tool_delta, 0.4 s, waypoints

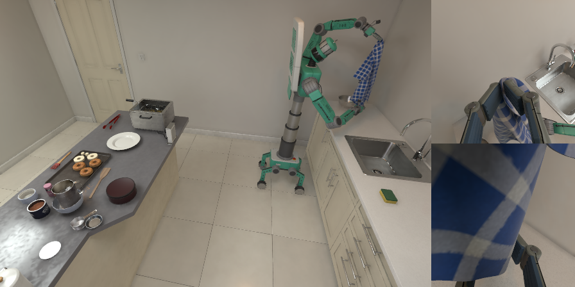R 1462 958 1995, 77 9 63, 63 0 -77, 3. L 1368 347 1995, 70 50 -51, -59 1 -81, 4. Base. Camera 1107, 1 58 81, 100 -1 0

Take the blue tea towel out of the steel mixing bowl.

R543541376509466496497 L431463470496476503502 B500500500
